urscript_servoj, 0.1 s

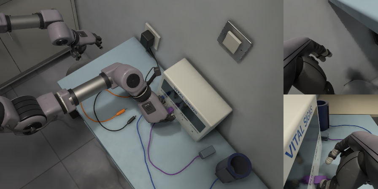R joints 31 8 58 -35 -70 122, 635 -469 907, 55 -9 -83, -26 -96 -7, 18, tips 14 23 124, 22 69 125, 5 43 74, -11 40 66, -27 37 60. L joints 30 -16 40 153 36 -160, 595 -12 734, 0 0 -100, -100 0 0, 96, tips 15 12 123, 26 -105 124, 5 -106 125, -16 -106 122, -40 -102 103. Torso joints 516. Camera 270 -651 1855, 31 27 -91, 79 -61 9
servoj([0.5328, 0.1457, 1.0168, -0.6088, -1.2212, 2.1259]) # right
rq_move(206) # right
set_thumb([0.014, 0.023, 0.124]) # right
set_index([0.022, 0.069, 0.125]) # right
set_middle([0.005, 0.043, 0.074]) # right
set_ring([-0.011, 0.040, 0.066]) # right
set_little([-0.027, 0.037, 0.060]) # right
servoj([0.5231, -0.2729, 0.7034, 2.6707, 0.6299, -2.7856]) # left
rq_move(0) # left
set_thumb([0.015, 0.012, 0.123]) # left
set_index([0.026, -0.105, 0.124]) # left
set_middle([0.005, -0.106, 0.125]) # left
set_ring([-0.016, -0.106, 0.122]) # left
set_little([-0.040, -0.102, 0.103]) # left
set_torso([0.516])

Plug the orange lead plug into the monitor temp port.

servoj([0.5078, 0.1384, 1.0626, -0.6111, -1.2422, 2.1192]) # right
rq_move(205) # right
set_thumb([0.015, 0.023, 0.124]) # right
set_middle([0.005, 0.043, 0.073]) # right
set_little([-0.027, 0.037, 0.059]) # right
servoj([0.5218, -0.2728, 0.7052, 2.6712, 0.6304, -2.7866]) # left
